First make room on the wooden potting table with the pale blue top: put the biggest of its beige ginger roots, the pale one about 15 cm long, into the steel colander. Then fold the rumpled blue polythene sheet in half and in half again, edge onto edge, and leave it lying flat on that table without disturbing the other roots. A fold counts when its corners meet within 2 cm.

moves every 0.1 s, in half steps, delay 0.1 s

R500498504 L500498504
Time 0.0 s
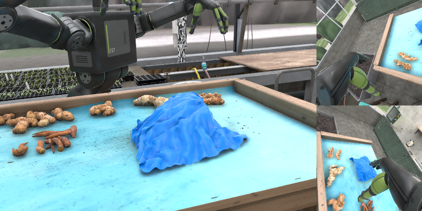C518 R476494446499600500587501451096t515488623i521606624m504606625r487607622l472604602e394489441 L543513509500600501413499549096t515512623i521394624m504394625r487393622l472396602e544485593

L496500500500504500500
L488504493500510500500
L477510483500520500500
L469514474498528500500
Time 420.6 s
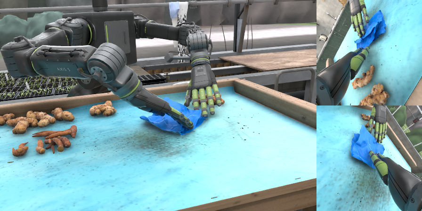C518 R495570410500600493585503553029t556604574i527641599m505654602r483641602l460623585e411520436 L531571463516599500516497599031t554398577i526358599m504346602r483357600l461377585e534519563

R507498510
R505498510
R506498508498500500500r500502497 Li501505505
Rr500502497
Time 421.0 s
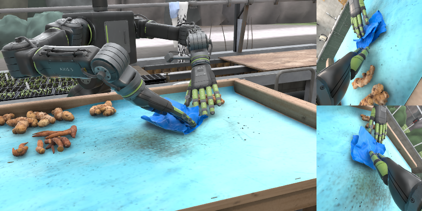C518 R496570412501600493585503553029t556604574i526641599m505654602r483644599l460623585e411520436 L531571463516599500516497599031t554398577i526358599m504346602r483357600l461377585e534519563

hold
Rr500502497
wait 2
R498500502r500502497
R498502504 L500500504i500504505
R498504504 L502492506i500503504
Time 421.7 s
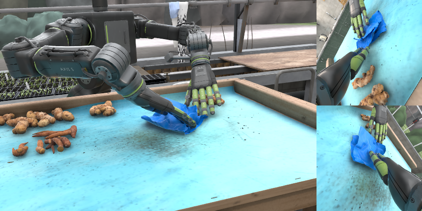C518 R496570412501600493585503553029t556604574i526642599m505654602r483642601l460623585e411520436 L531571463516599500516497599030t554398577i527359599m504346602r483357600l461377585e534519563

L502482508
L502470508i500500499
R500502504 L502460506498500500500i500496496
L504454508496502500500
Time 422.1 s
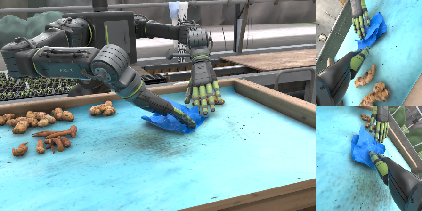C518 R496571412501600493585502553029t556604574i526642599m504654601r483642601l460623585e411520436 L532568464516599501516496599029t554398577i526361603m504346602r483357600l461377585e534518563

L502450508492502500500
L498442504482504499500i500497496
L492440498474506500500i500497496
L485450485470508500500e513498521
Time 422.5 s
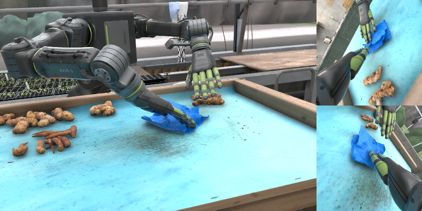C518 R496571412502600493585502552029t556604574i526642599m504655601r483642601l460623585e411520436 L532557465516598493518504598031t554398577i526358600m504346602r483357600l461377585e537514567

Re506494498 L478468473466508500500
L472476464466510500500
L470480462466510500500
L470482462464508500500
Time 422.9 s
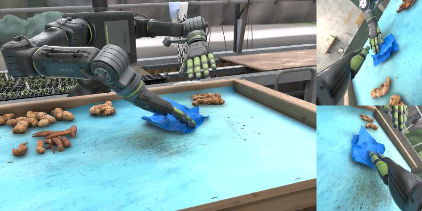C518 R496571412502600493585502553029t556604574i526642598m504655600r483642601l460623585e411519436 L528549458515594469524527593031t554398577i526358599m504346602r483357600l461377585e539516570

L470482464464508502500
L470482464464510500500
L472484464466508500500
L478486473472506500500
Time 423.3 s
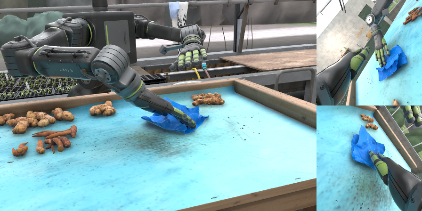C518 R496571412502600493585502553029t556604574i526642598m504655600r483642601l460623585e411520436 L522545448513583445530550582031t554398577i526358599m504346602r483357600l461377585e537524569

L485490483480504501500
L494494494490502499500
L498498500
hold
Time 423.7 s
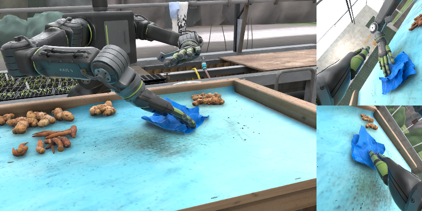C518 R496571412502600493585502553029t556604574i526642598m504655600r483642601l460623585e411520436 L519543443511573433532561572031t554398577i526358599m504346602r483357600l461377585e535529567

R498500502
hold
Lt510508505i500502502m500503502
Lt520535523i498514513m500511510r501506505l500501502
Lt507567540i496524519m500527518r503516513l502503504
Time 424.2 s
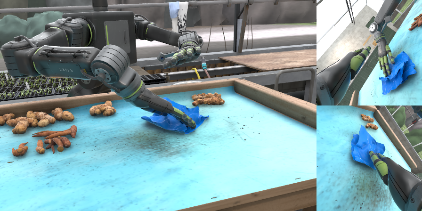C518 R496571412502600493585502553029t556604574i526642598m504655600r483642601l460623585e411520436 L519543443511573433532561572033t561403581i526361602m504349605r483357600l461377585e535529567

Lt469589541i496524516m500536517r504528518l506509510
Lt444580523i497520510m500530511l510515514
Lt454547506m500518505r502517508l508511510
Lt475522497m500509502r501510504l504506505
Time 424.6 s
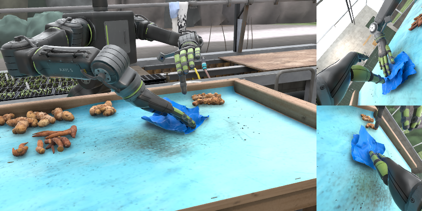C518 R496571412502600493585502553029t556604574i526642598m504655600r483642601l460623585e411520436 L519543443511573433532561572094t530499626i521393624m504388624r487385619l469389598e535529567

Ll502505503
hold
Lt499494501i500503500m500506500r500507500l501506503
L500500502t500489501i500509500m500512500r500512500l501509505
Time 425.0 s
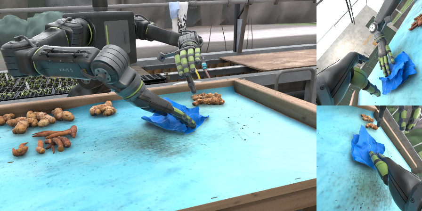C518 R496571412502600493585502553029t556604574i526642598m504655600r483642601l460623585e411520436 L519543443511573433532561572096t515511623i521399626m504394625r487394622l472396602e535529567

L500504500t500486501m500512500r500511500
L500506498t500488500i500506498m500512500r500511500l501507503
L500508498t500489500i500508499m500512500r500511500l500508503e498488494
L500508498t500489500i500511500m500512500r500511500l500509502e500482494
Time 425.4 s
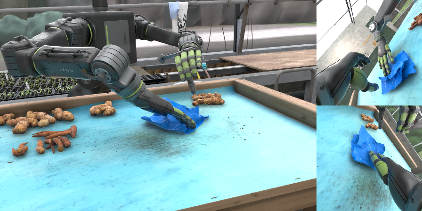C518 R496571412502600493585502553029t556604574i526642598m504655600r483642601l460623585e411520436 L519544442511573433532561572070t515495625i521410625m504410625r488409622l473406607e534529567

L500508498t500489500i500512500m500512500r500512500l500516501
L500508498t500490500i500512500m500512500r500512500l500513500
L500508498t500491500i500510500m500505500r500511500l500510500
L500508498t500498500i501505500m500505500r500505500l500505500
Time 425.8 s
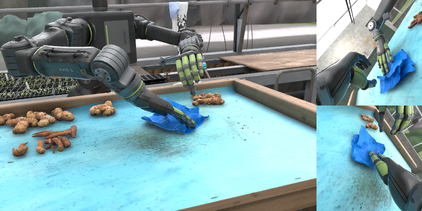C518 R496571412502600493585502553030t556604574i526642598m504655600r483642601l460623585e411520436 L519547441511573433532561572042t515482625i520425625m504426626r488425622l472423609e534527566

L500508498t500497500i501503500r500503500
L500508498t500498499i500502499m500502499
L502510498t501488498i499507499m500503499
L502510498t500496499i500502500m500502500
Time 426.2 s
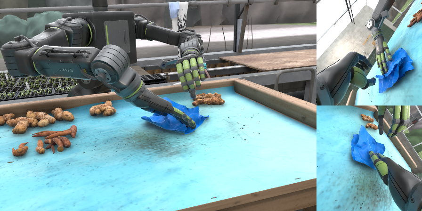C518 R496571412502600493585502553030t556604574i526642598m504655600r483642601l460623585e411519436 L520549440511573433532561572033t515477624i521430625m504429625r488429622l472427609e534527565

L500508498t501490498i500505499m500504499
L500508498t499505501i500497500m500499500
L500508498i500496501
L498508496
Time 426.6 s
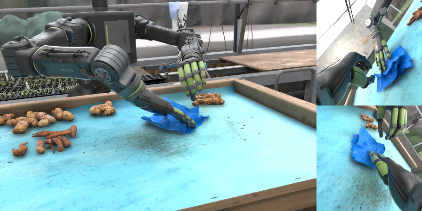C518 R496571412502600493585502553030t556604574i526642598m504655600r483642601l460623585e411519436 L520552439511573433532561572026t515473624i521432625m504431625r488429622l472427609e533526564

L500508496
L500510496e493492490
L500508494e491494489
L498508494e489500485
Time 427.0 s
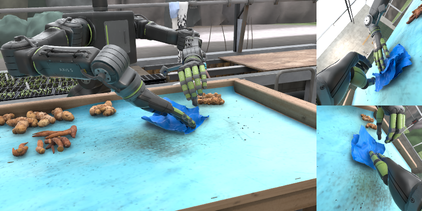C518 R496571412501600493585502553030t556604574i526642598m504655600r483642601l460623585e411519436 L521554437511574433532561572032t515477624i521429626m504430625r488429622l472427609e532525562

L500508494e489500487
L500510494e487510487
L500508492e483518485
L498508494e483524489
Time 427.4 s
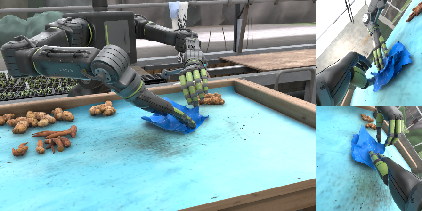C518 R496571412502600493585502553030t556604574i526642598m504655600r483642601l460623585e411520436 L521557435511573433532561572032t515477624i521429626m504430625r488429622l472427609e530526560

L500508494e481526489
L500508494e481526489
L498506496
hold
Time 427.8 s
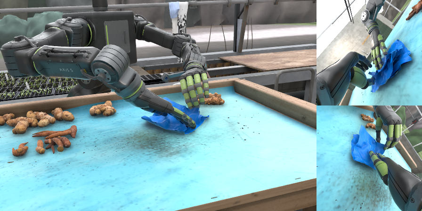C518 R496571412502600493585502553030t556604574i526642598m504655600r483642601l460623585e411519436 L521559433511573433532561572032t515477624i521429626m504430625r488429622l472427609e526531558

L498498504
hold
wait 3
L498496504
hold
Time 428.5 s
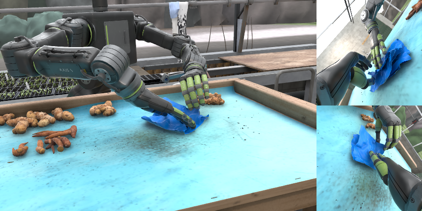C518 R496571412501600493585502553030t556604574i526642598m504655600r483642601l460623585e411520436 L521559432511573433532561572032t515477624i521429626m504430625r488429622l472427609e526532557

hold
L498496504t500495500i500506500m500504501r500506500l500505500
hold
Lt500495500i500506500m500505500r500506500l500505500
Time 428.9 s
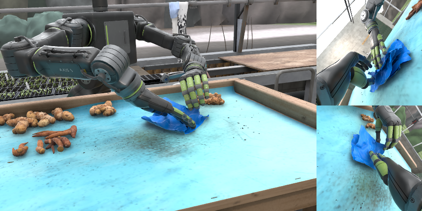C518 R496571412501600493585502553030t556604574i526642598m504655600r483642601l460623585e411520436 L521559432511573433532561572027t515474624i521433626m504432626r488433622l472430609e526531557

Lt500496500i500506500m500506500r500506500l500505500
Lt500496500i500506500m500506500r500506500l500505500
Lt500496500i500507500m500505500r500506500l500505500
Lt500496500i500507500m500506500r500506500l500505500
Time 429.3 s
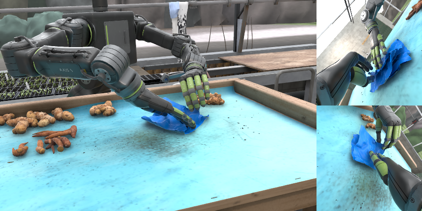C518 R496571412501600493585502553030t556604574i526642598m504655600r483642601l460623585e411520436 L521559432511573433532561572015t515469624i521440626m504439626r488440622l472436609e526531557

Lt500496500i500507500m500506500r500506500l500505500
Lt500496500i500507499m500506499r500506500l500505500
Lt500495500i500507498m500506499r500506499l501505500
Lt500495500i500505499m500505500r500506499l501505500
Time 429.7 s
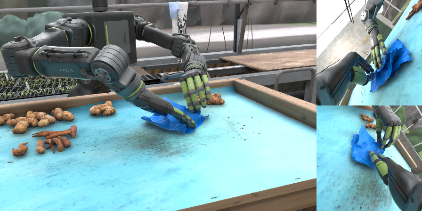C518 R496571412501600493585502553030t556604574i526642598m504655600r483642601l460623585e411520436 L521559432511573433532561572002t515464624i521449626m504446625r487448622l472443609e526531557

Lt500495500i500503499m500504500l500505500
Lt500494500m500505500l500505500
Lt500492499l500504500
Lt500491499
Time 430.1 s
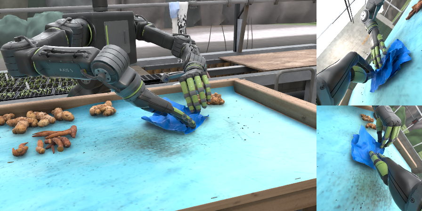C518 R496571412502600493585502553030t556604574i526642598m504655600r483642601l460623585e411520436 L521559432511573433532561572000t514462626i521450625m504451626r487453621l472449609e526531557

Lt501493498i499502499m500501499
Li499503499m500502499
hold
Li500504499
Lt501493498
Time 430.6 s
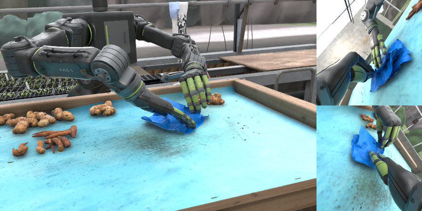C518 R496571412501600493585502553030t556604574i526642598m504655600r483642601l460623585e411520436 L521559432511573433532561572000t514461625i521449626m504452626r488453621l472451609e526531557

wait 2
L500496506
L502494506
L504492504
L504492504
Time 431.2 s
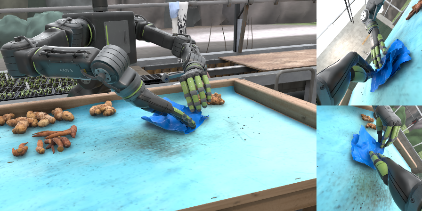C518 R496571412502600493585502553030t556604574i526642598m504655600r483642601l460623585e411520436 L521559433511573433532561572000t514461626i521449626m504452626r488453621l472451609e526531558

L504494504
L508492506
L508492506
L508490506
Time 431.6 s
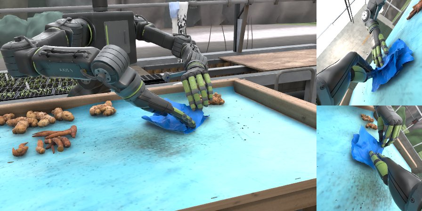C518 R496571412501600493585502553030t556604574i527643598m504655600r483642601l460623585e411520436 L522558433511573433532561572000t515461625i521449626m504452626r488453621l472451609e526532558

Rr499502497 L506492504
L506490504
L504492506
L506492506e500494498
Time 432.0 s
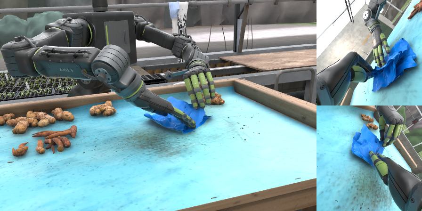C518 R496571412501600493585502553030t556604574i526643597m504655600r483641602l460623585e411520436 L524557433511573433532561572000t515461625i521449626m504452626r488453621l472451609e526532558

Le500492498
Rr500503497
hold
hold
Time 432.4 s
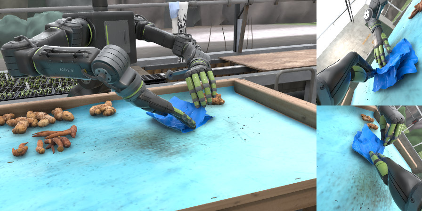C518 R496571412501600493585502553030t556604574i526643597m504655600r483642602l460623585e411520436 L525556433511573433532561572000t515461625i521449626m504452626r488453621l472451609e527531558

Rr500502497
Rr500502497
R496492502
R492482500r500502497
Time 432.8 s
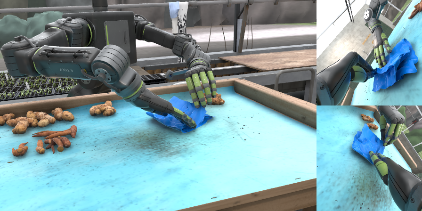C518 R496571412501600493585503553030t556604574i526643597m504655600r483643600l460623585e411520436 L525556433511573433532561572000t515461625i521449626m504452626r488453621l472451609e527531558

R490472499
R488466503
R481464511r500502497
R475466519
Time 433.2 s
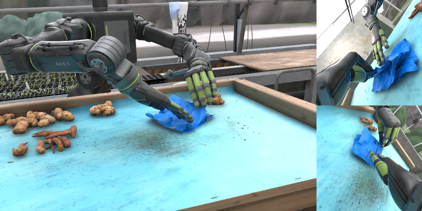C518 R494566412501600493585503553029t556604574i526642599m505654602r483642601l460623585e409518436 L525556433511573433532561572000t514461625i521449626m504452626r488453621l472451609e527530558

R476472529
R482482539r499502497
R490498539
R496510534
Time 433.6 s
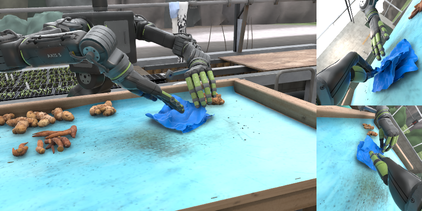C518 R489561418501600492585504553029t556604574i526641599m505654602r483641602l460623585e402516437 L525556433511573433532561572000t514461625i521449626m504452626r488453621l472451609e527530558

R499518522r500503497 L498500504
R499522512 L498502504
R500524506 L500504504
R500522506r500502497 L500506502
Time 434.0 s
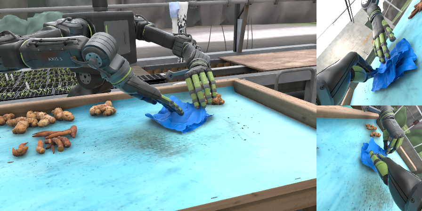C518 R489566421500600493585504553029t556604574i526642599m505654602r483643600l460623585e400516438 L525557433511573433532561572000t514461625i521449626m504452626r488453621l472451609e527531558

R502520506r500502497 L500506504
R502518504 L500506504
R500516504r500502497 L502506504e494504496
R500514502 L500506504e496500496
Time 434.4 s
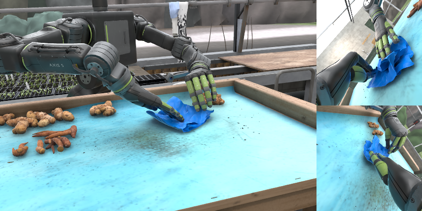C518 R489570422501600493585503553029t556604574i527642599m504654601r483643601l460623585e400517438 L525559433511573433532561572000t514461625i521449626m504452626r488453621l472451609e526533558

R498512502 L500504502
R498512504
L500500502
hold
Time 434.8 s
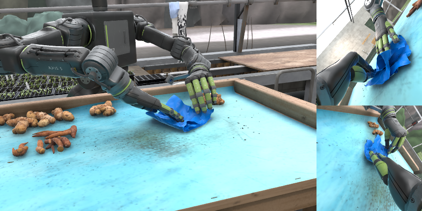C518 R489572422503600494585501552030t556604574i527643597m504656599r483643601l460623585e400518438 L525560433511573433532561572000t514461625i521449626m504452626r488453621l472451609e525534558

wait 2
L502496504
L504496502t501494498
L506496502
L506494502
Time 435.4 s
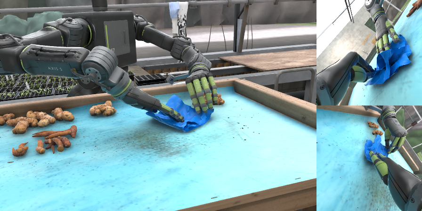C518 R489572422503600494585500552030t556604574i527643597m504656599r483643601l460623585e399518438 L526560433511573433532561572000t514461625i521449626m504452626r488453621l472451609e525534558

L508494502e498492496
L508494502e500490494
R498506502 L510492501
L512492503i500503499
